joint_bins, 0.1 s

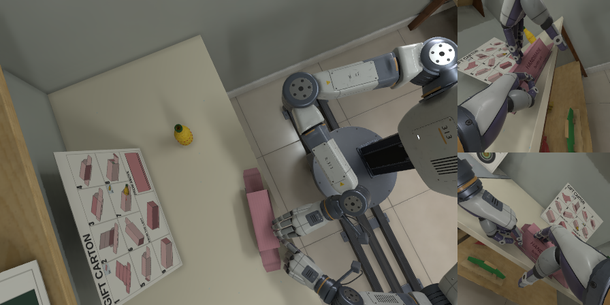R joints 80 16 -91 111 28 -91 91, 538 46 68, 26 1 -97, 96 6 26, 96, tips 15 -12 123, 21 102 125, 4 108 125, -13 107 121, -28 104 102. L joints 33 38 -32 97 80 -57 -36, 573 128 -4, 16 -30 -94, -44 83 -34, 0, tips 33 -78 95, 29 -109 121, 5 -40 64, -10 -37 59, -22 -37 55. Torso joints 591. Camera 692 -109 989, -6 -15 -99, -92 40 0

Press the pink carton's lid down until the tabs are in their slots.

128 128 128 128 128 128 128 254 128 128 128 128 128 128 128 128 128 128 128 128 128 128 128 128 128 128 128 128 128 128 0 128 128 128 128 128 128 128 128 128 128 128 128 128 128 128 128
